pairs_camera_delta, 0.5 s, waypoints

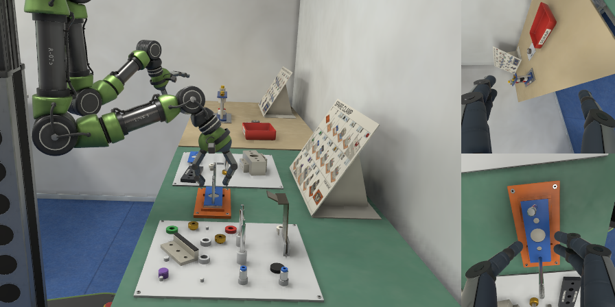R -47 75 1190, -4 96 28, -100 -3 -2, 49, tips 0 -33 145, 12 34 146, -12 32 147. L -222 -268 1798, 53 31 79, -35 93 -13, 126, tips 0 75 145, 12 -74 147, -12 -74 147. Base. Camera 1282, 4 -96 -28

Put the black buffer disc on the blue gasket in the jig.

R: position x=+38 y=-53 z=-102 rotation rx=-0.5 ry=+10.2 rz=+2.9 grip=-11 thumb thumb_x=+0 thumb_y=+5 thumb_z=+0 index index_x=+0 index_y=-6 index_z=+0 middle middle_x=+0 middle_y=-5 middle_z=+0 | L: position x=+0 y=+0 z=+0 | base forward=+0 left=+0 turn_left=+0.0
